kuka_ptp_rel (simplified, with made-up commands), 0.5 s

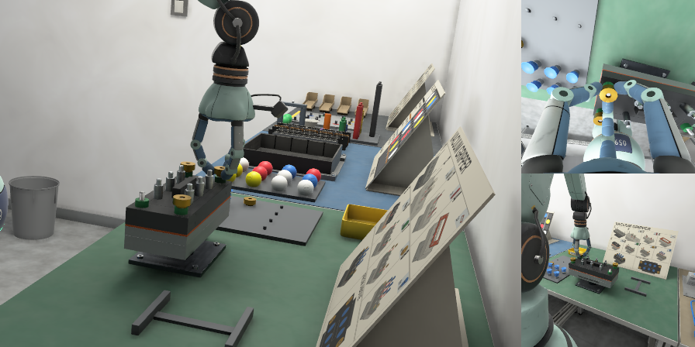R joints -8 22 110 -1 40 125, 440 62 132, -1 0 -100, -45 -89 0, 20, tips 0 -18 146, 16 9 146, -15 8 146. Torso joints 275. Base. Camera 529 -1017 401, -2 97 -24, 99 4 10

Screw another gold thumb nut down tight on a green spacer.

PTP_REL {A1 -0.08, A2 0.04, A3 -0.07, A4 -0.20, A5 0.23, A6 39.39}
GRIP(29.4)
SET_thumb({thumb_x 0.0, thumb_y -20.7, thumb_z 8.2})
SET_index({index_x 23.1, index_y 13.7, index_z 11.1})
SET_middle({middle_x -23.6, middle_y 13.6, middle_z 12.1})
